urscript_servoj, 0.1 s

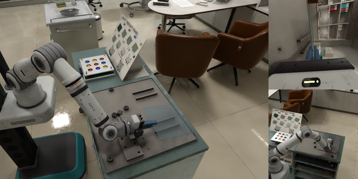R joints 46 49 94 -68 -60 -55, 678 -384 62, 97 15 -21, 21 3 98, 4. Torso joints 455. Base. Camera 452 -918 781, 18 73 -66, 97 -22 1
servoj([0.8041, 0.8525, 1.6381, -1.1928, -1.0427, -0.9535])
rq_move(247)
set_torso([0.455])
set_base([0.000, 0.000, 0.0000])

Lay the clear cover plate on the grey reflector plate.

servoj([0.8049, 0.8493, 1.6421, -1.1903, -1.0466, -0.9556])
rq_move(254)
